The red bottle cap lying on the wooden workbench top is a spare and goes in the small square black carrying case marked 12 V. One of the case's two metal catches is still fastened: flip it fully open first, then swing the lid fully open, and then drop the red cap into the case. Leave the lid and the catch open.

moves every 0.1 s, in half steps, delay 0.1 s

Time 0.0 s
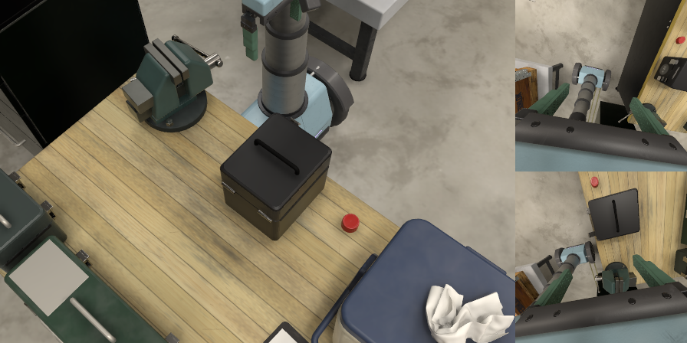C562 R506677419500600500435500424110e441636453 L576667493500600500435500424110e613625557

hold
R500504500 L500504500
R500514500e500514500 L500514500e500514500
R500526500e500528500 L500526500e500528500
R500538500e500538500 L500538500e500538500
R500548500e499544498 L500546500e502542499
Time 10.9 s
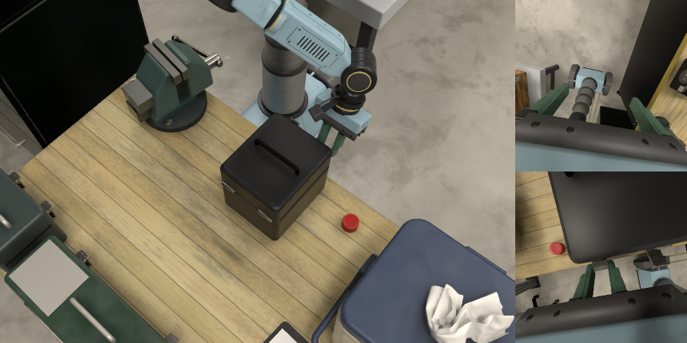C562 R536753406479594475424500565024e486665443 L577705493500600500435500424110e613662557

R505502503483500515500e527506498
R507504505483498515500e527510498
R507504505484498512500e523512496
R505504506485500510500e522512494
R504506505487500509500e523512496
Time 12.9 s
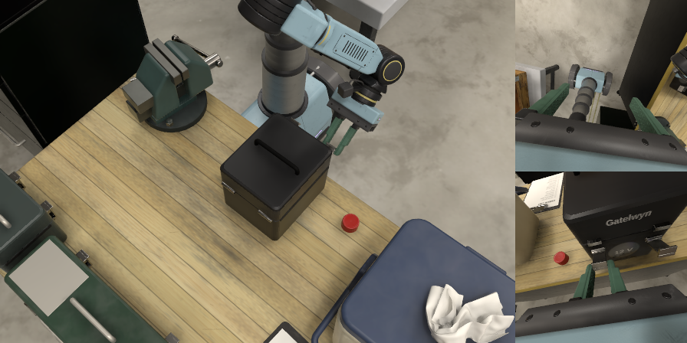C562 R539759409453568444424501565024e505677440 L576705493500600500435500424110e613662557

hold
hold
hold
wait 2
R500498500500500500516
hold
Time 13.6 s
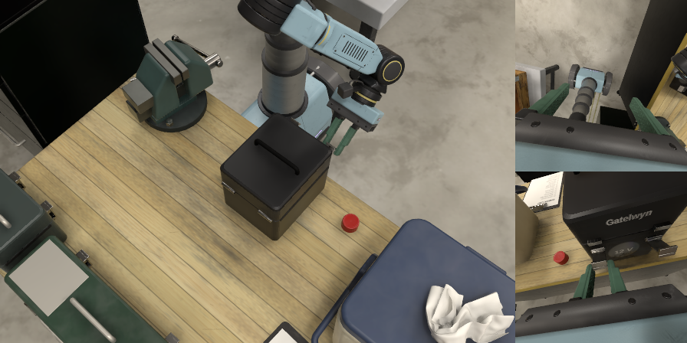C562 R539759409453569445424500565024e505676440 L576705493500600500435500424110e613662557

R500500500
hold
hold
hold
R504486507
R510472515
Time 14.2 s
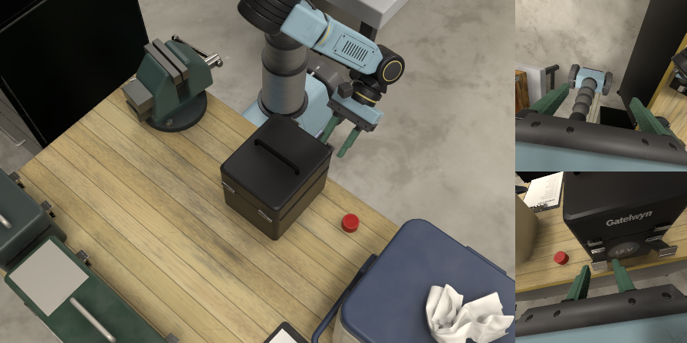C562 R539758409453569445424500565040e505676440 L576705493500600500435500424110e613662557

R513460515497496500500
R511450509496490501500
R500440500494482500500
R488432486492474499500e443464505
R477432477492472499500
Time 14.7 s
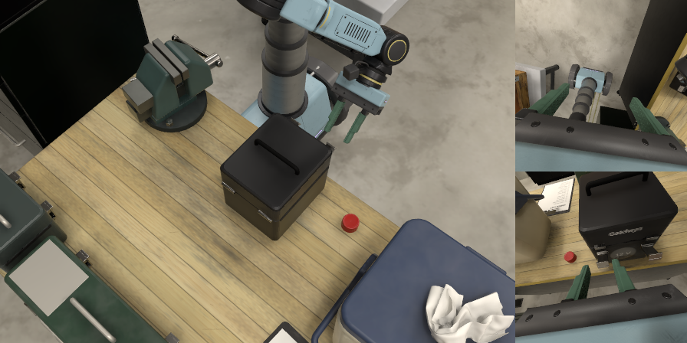C562 R541745411459567438418503556040e498667442 L577705493500600500435500424110e613662557

R472436471492472499500
R470442465490470501500
R468448464489470499500
R467460465490472498500
R465470467492472499500
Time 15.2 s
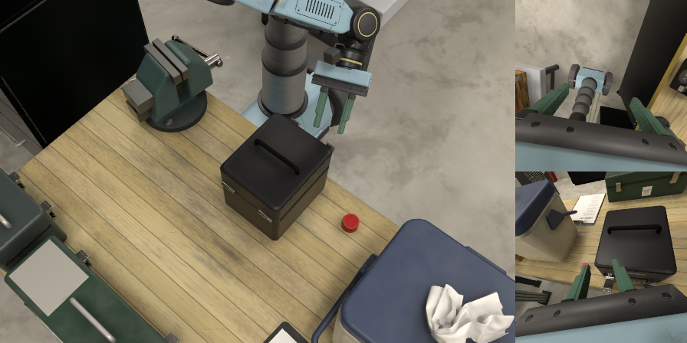C562 R533728402480561423405508530040e474663444 L576705493500600500435500424110e613662557

R462476466490470501500e399538503
R461480468489470499500
R461484468490472498500
R461486471492474499500
R465490478493480501500e418586519
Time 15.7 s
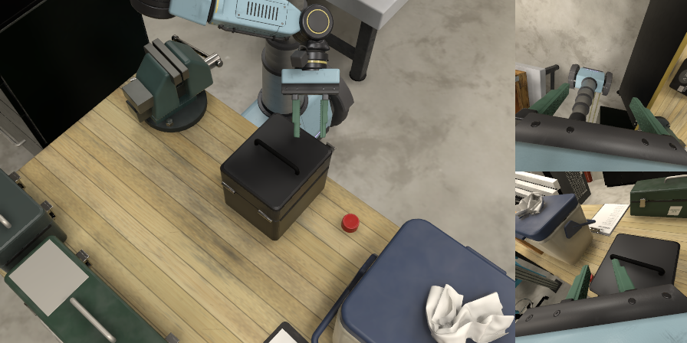C562 R523723394501554416401510505040e451675446 L576705493500600500435500424110e613662557

R477494486493484501500
R489494491494484500500
R486492491494486500500
R474492488492482499500e466442546
R465494488492476499500
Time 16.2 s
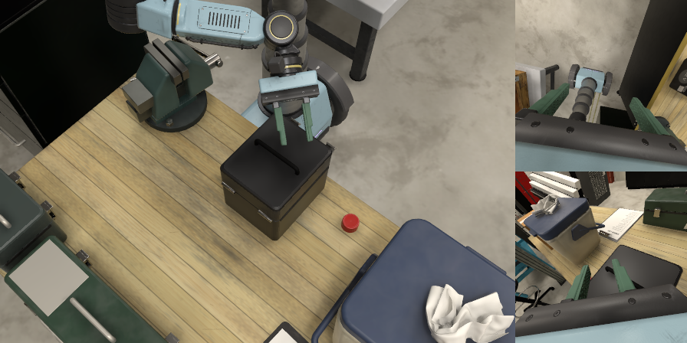C562 R517721390518548414402509485040e434682456 L577705493500600500435500424110e613662557

R465494493493474498500
R470496499492472499500
R477498507492470499500
R479504513492470499500
R480508517492470499500e462518541
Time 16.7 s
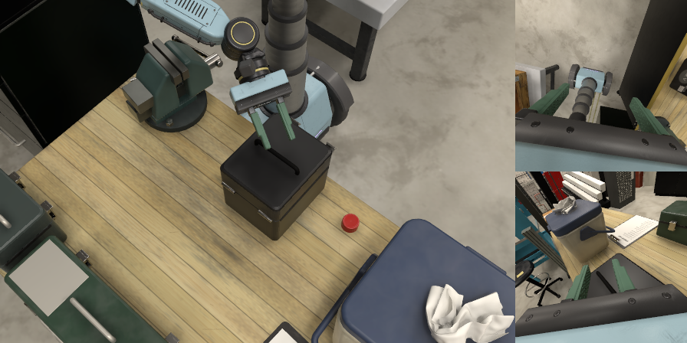C562 R508719390541541418409507459040e425672471 L577705493500600500435500424110e613662557

R480510520492470499500
R480512520492470499500e461538540
R480516523492470499500
R480516523490472498500
R481518524492476499500
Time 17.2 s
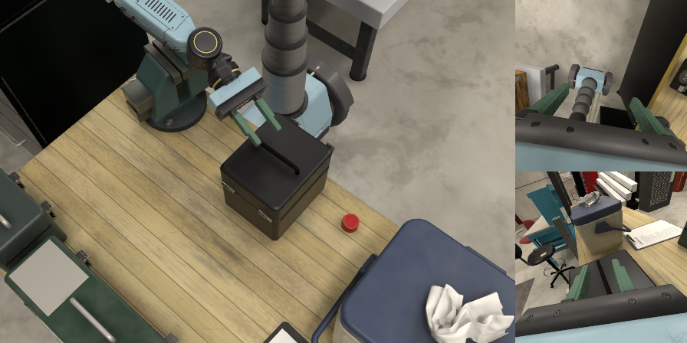C562 R503723396563534430425503434040e414682482 L576705493500600500435500424110e613662557

R484514522494480500500
R486510515494484500500
R491506508497490500500
hold
hold
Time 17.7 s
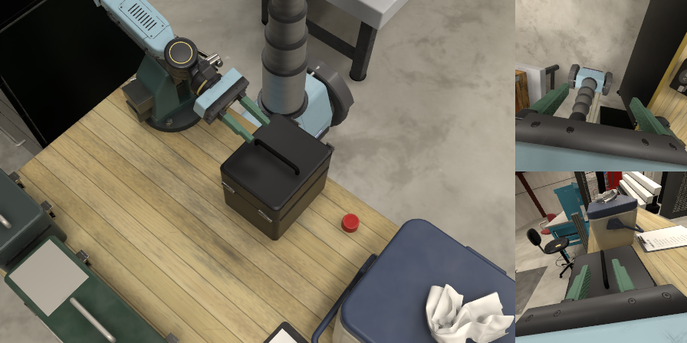C562 R500726400573530438435500424040e412687486 L576705493500600500435500424110e613662557

R500500500500500500497
R502504499500500500507
R500508497
R502510496500500500497
R502512496
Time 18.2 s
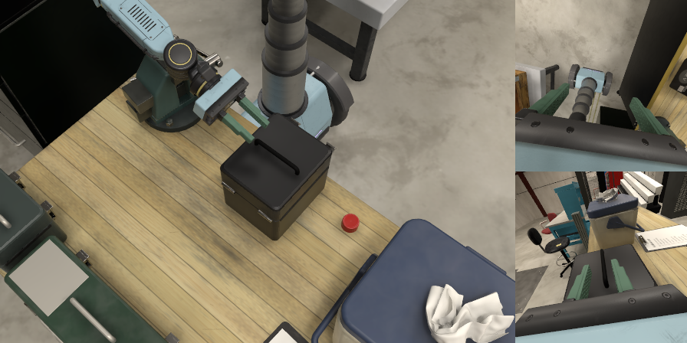C562 R500727400573530439436500424037e412687486 L576705493500600500435500424110e613662557

R503512497
R503510497
R503510497
R503512497500502500497
R502512499
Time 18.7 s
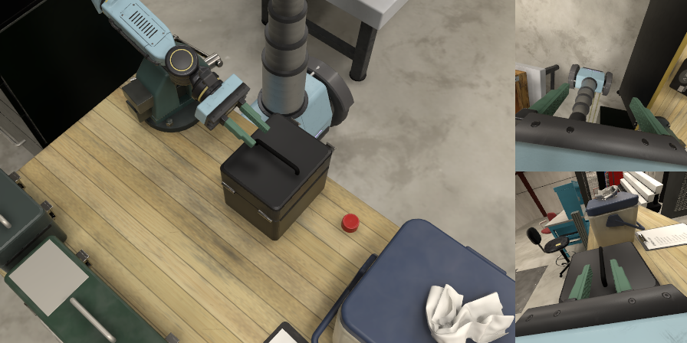C562 R500730399573530439436500423034e412690484 L576705493500600500435500424110e613662557

R502512499501500502497
R502510499
R503512497
R502512499
R502510499
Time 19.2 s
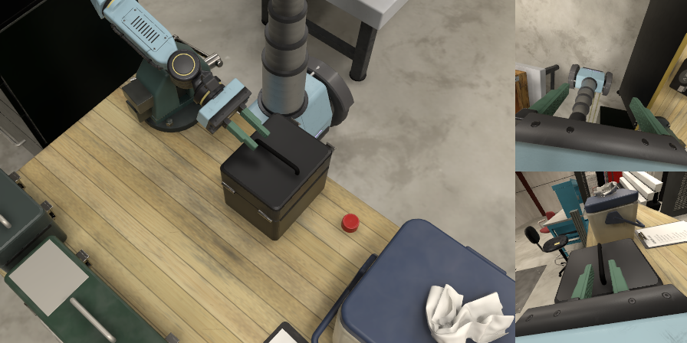C562 R501733398572531438435500424028e412693483 L576705493500600500435500424110e613662557

R502510499
R503512497500500500503
hold
R500502500500500500497
hold
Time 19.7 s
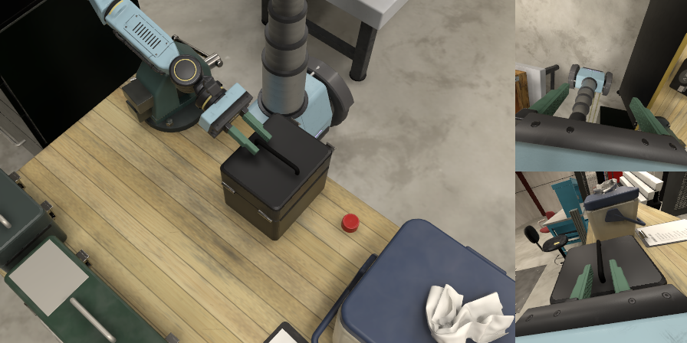C562 R501735398572531438435500424031e412695482 L576705493500600500435500424110e613662557

R500500500
hold
hold
R500500500500500500492
hold
R500500500500500500492
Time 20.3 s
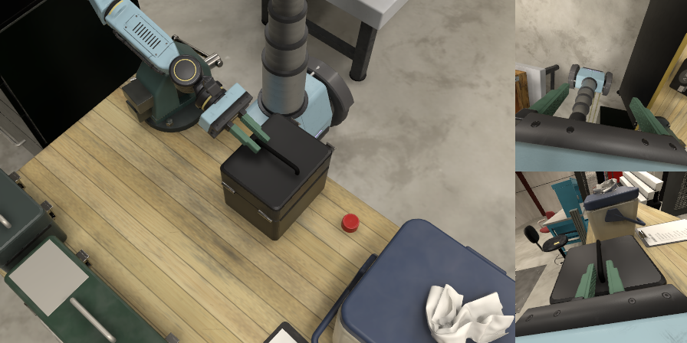C562 R501735398572531438435500424020e412695482 L576705493500600500435500424110e613662557

hold
R500500500500500500495
hold
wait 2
R499500498502500499496
R497496497503500497500
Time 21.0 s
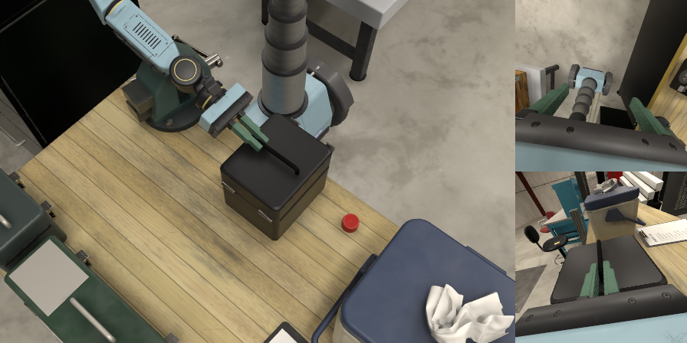C562 R502735398573531439435500424010e412695482 L577705493500600500435500424110e613662557

R495494494506500495500
R492492494508500493500
R492492494508500493500
R492492494508502493500
R492494494508502493500
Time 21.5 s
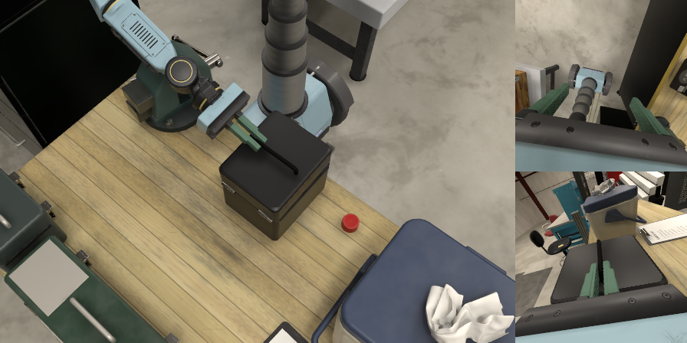C562 R501733397574531441436510424010e412692482 L577705493500600500435500424110e613662557

R492494494508500493500
R491492492508500493500e506478498
R491492492508500493500
R491492492508502493500
R491492492508502493500
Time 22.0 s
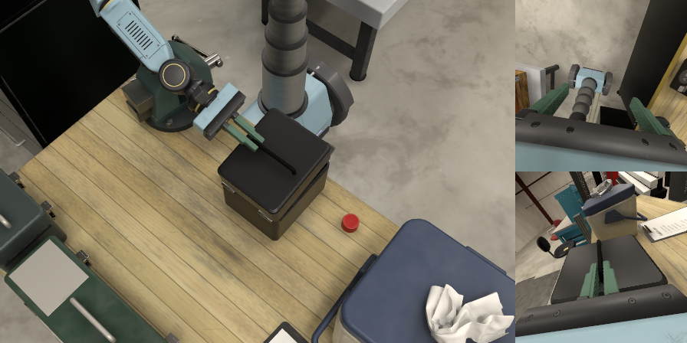C562 R499731395576530443437519425010e414687481 L577705493500600500435500424110e613662557

R491492492508500493500
R491494492508500493500e509476495
R491494492506502495500
R489494491507502496500
R489494491509500495500
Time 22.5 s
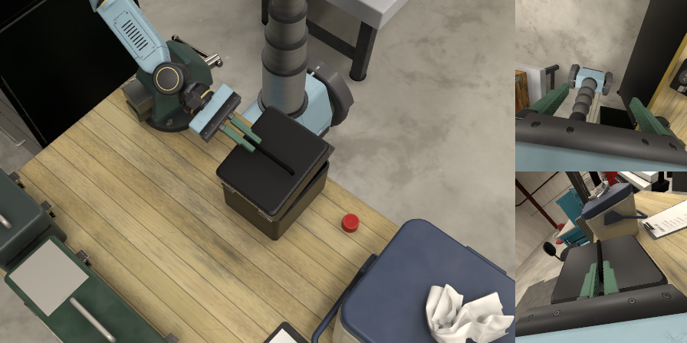C562 R498730394578530445438528427010e415683480 L577705493500600500435500424110e613662557

R489494491508500493500
R489494491508502493500e509480495
R489494491508502493500
R491496492506500495500
R491496492506500495500
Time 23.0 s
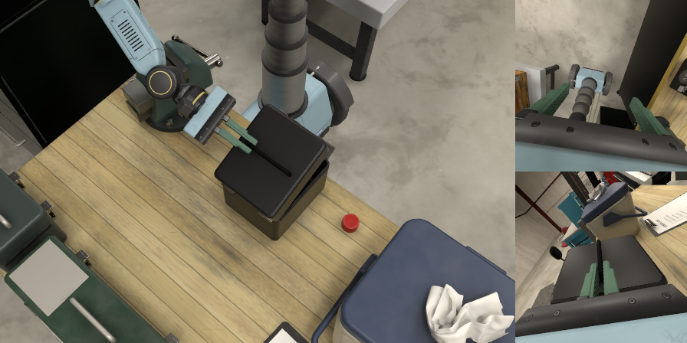C562 R496728392580529447440538429010e418678478 L577705493500600500435500424110e613662557

R491494492508500493500
R491494492508500493500
R491496492508502493500
R492496491506502495500
R492496491508500493500
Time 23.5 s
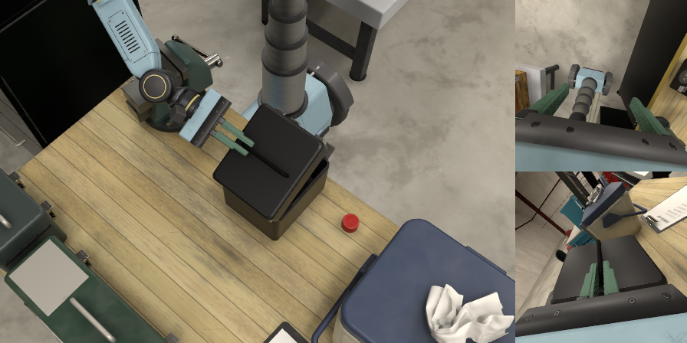C562 R495726390582527449443546432010e419676477 L577705493500600500435500424110e613662557

R491496489508500493500
R491496489508500493500
R491496489506500495500
R492496491506500495500
R492496491508500493500
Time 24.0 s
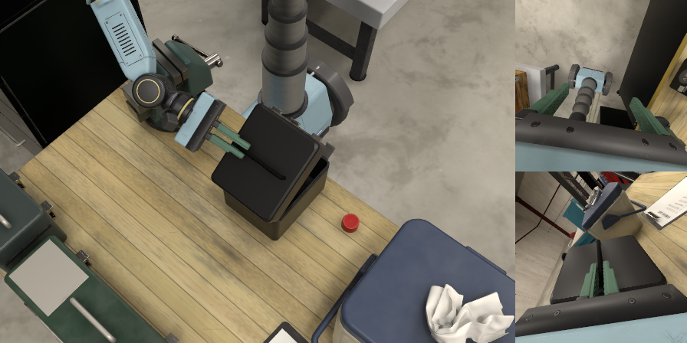C562 R493725388583526452446555436010e421675475 L577705493500600500435500424110e613662557

R491496492508500493500
R491498492506500495500
R491498492506502495500
R491498492508502493500
R491498492508500493500
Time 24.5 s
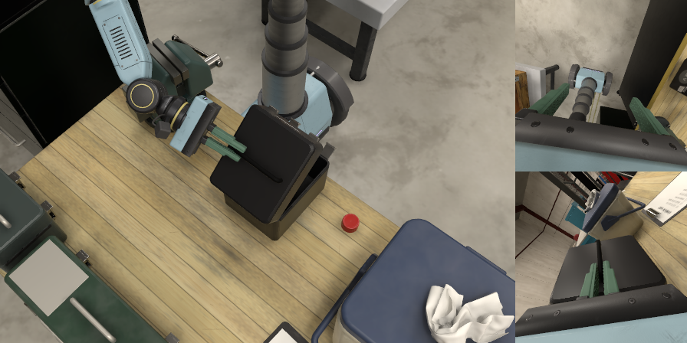C562 R491724385585524453449563441010e422674473 L577705493500600500435500424110e613662557

R491498492508500493500
R491498492506500495500
R491498492506500495500
R491498492508500493500
R491498492508500493500
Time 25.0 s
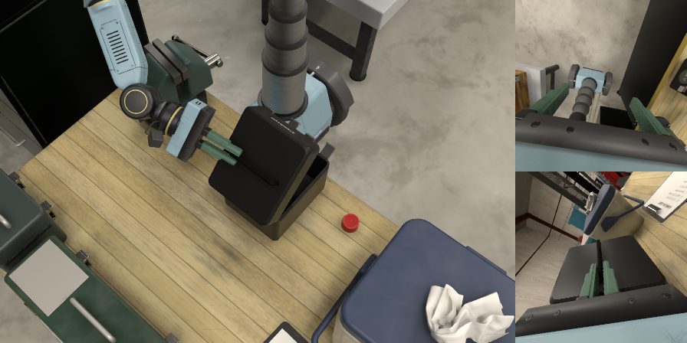C562 R489723383586522455454570446010e424674471 L577705493500600500435500424110e613662557

R492498494508500493500
R492498494506500495500
R492498494506500495500
R491498492508500493500
R491498492508500493500
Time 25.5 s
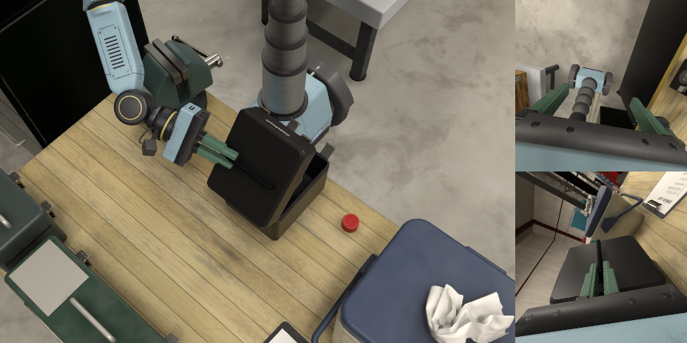C562 R487723381588520457458577451010e425675469 L577705493500600500435500424110e613662557

R491498492508500493500
R491498492508500493500
R491498492506500495500
R489498494506500495500
R489498494508502493500
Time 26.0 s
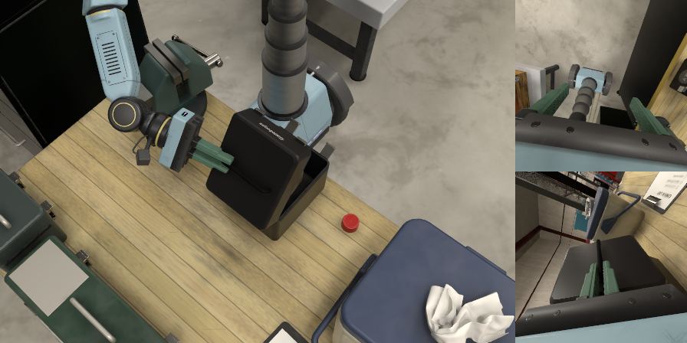C562 R485723379589518458464583458010e426676467 L577705493500600500435500424110e613662557

R489498494508502493500
R491498492508500493500
R491498492508500493500
R492498494505500493500
R491498492506500492500
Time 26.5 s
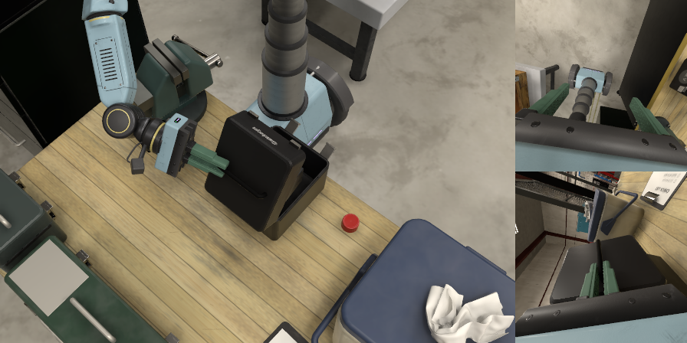C562 R483723377590515459469588465010e427679464 L577705493500600500435500424110e613662557

R492498494
hold
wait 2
R496498498502500499500
R493498495505500496500
R491500492506500495500
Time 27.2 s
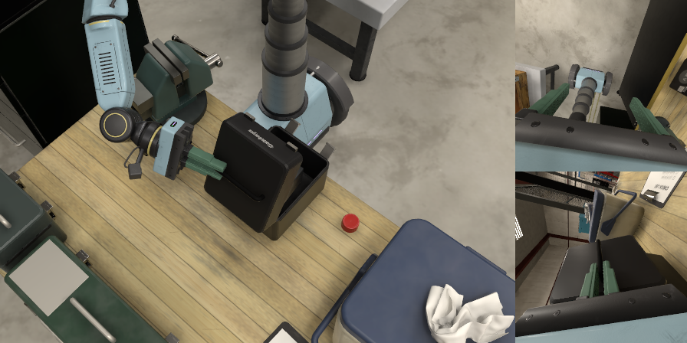C562 R482723376591514460472590468010e427680463 L577705493500600500435500424110e613662557

R491500489508500493500
R492500491506502492500
R493500492505502493500
R492500491506500495500
R492500491508500493500
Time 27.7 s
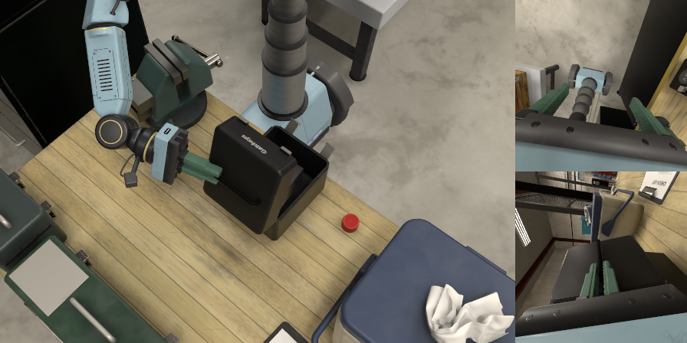C562 R480724373591511461478594474010e428682461 L576705493500600500435500424110e613662557

R493500492506500492500
R493500492506502492500
R493500492506502492500
R493502492506500492500
R493502492508500493500
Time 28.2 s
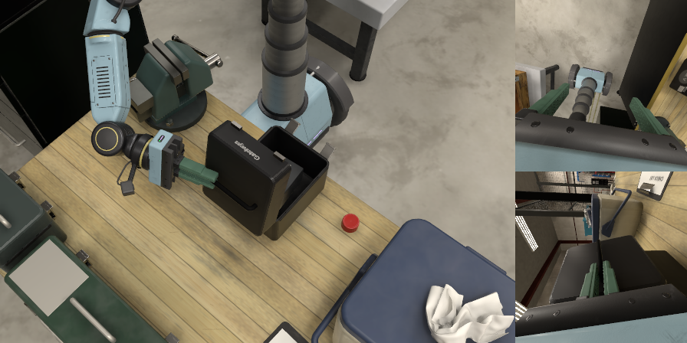C562 R479725371592508461484597482010e429685459 L577705493500600500435500424110e613662557

R493502492508500493500
R493502492508500493500
R495502494506500492500
R495502494506500492500
R493502495508502493500
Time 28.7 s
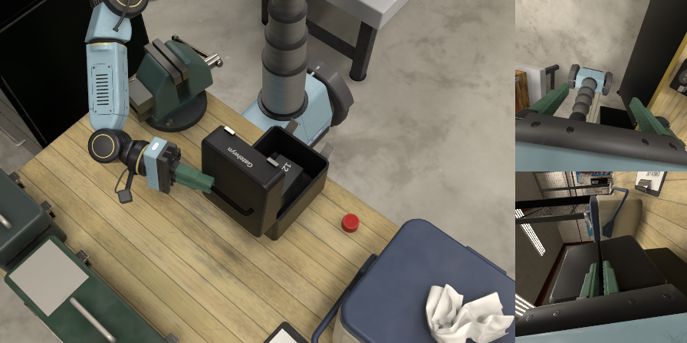C562 R477726369592505462490599489010e430689457 L576705493500600500435500424110e613662557

R492502494508502493500
R492502494508500493500
R491502492508500493500
R491502492508500493500
R491502492508500493500
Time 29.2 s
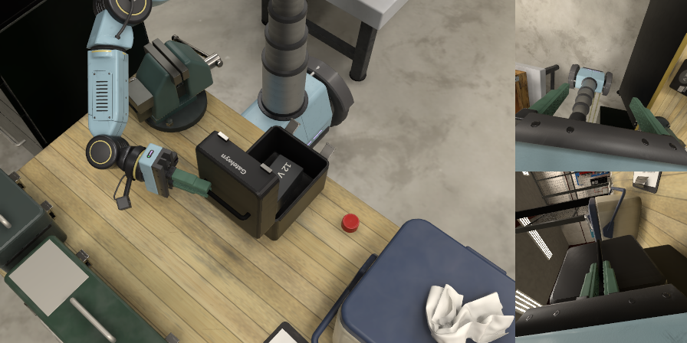C562 R475727368593502462496600497010e431692455 L577705493500600500435500424110e613662557

R491502492508500493500
R492504491506502495500
R492504491505502493500
R492504491506500492500
R492504491508500493500
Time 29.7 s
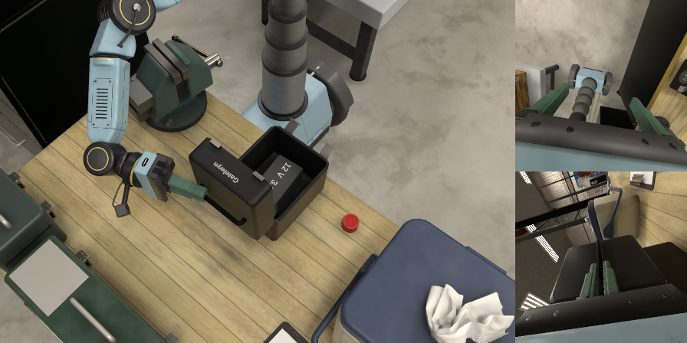C562 R474729366593499462503600504010e433697453 L577705493500600500435500424110e613662557

R493504492508502493500
R493504492508502493500
R493506492508502493500
R492508491508502493500
R492508491506500495500
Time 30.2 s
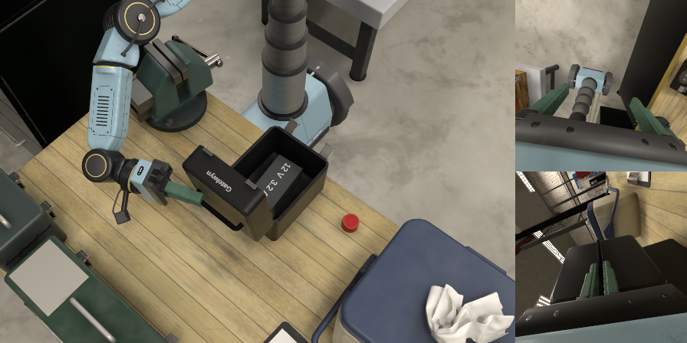C562 R472731364592495462510599512010e435702451 L577705493500600500435500424110e613662557

R493506492506500495500
R493506492508502493500
R493506492506502492500
R495506494506502492500
R496506493506502495500
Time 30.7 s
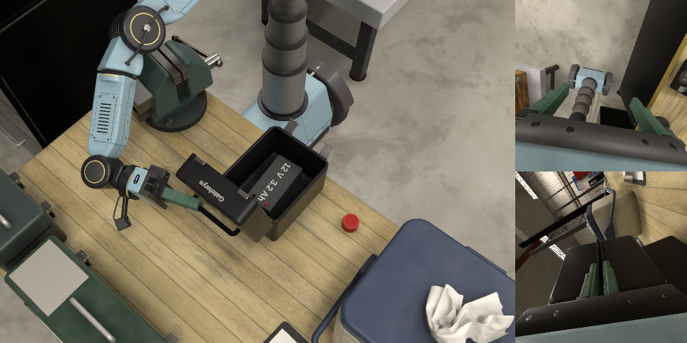C562 R471733362592493462515597519010e436707449 L577705493500600500435500424110e613662557

R500500500498500501500
hold
hold
R500500503498500501500
hold
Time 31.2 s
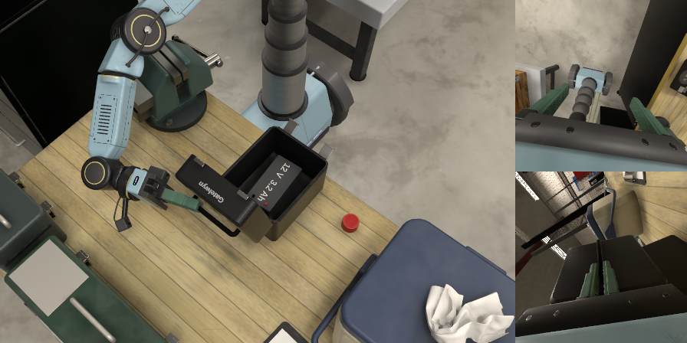C562 R471733362592492462516597519010e437707449 L577705493500600500435500424110e613662557

R498502501
hold
R498502501500500500500
R497504500502500499500
hold
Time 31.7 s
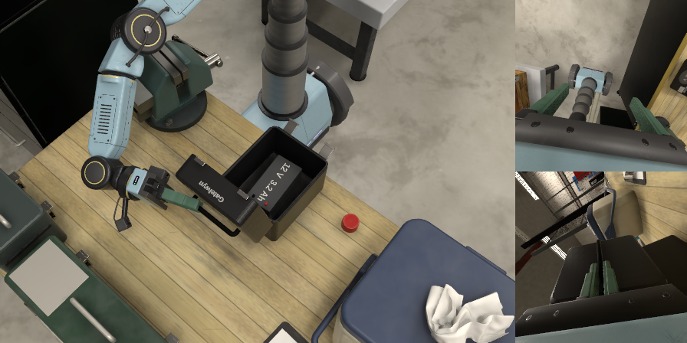C562 R471733362592492462516597519010e437707449 L577705493500600500435500424110e613662557

R500500500
hold
hold
hold
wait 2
R498500501500500500526
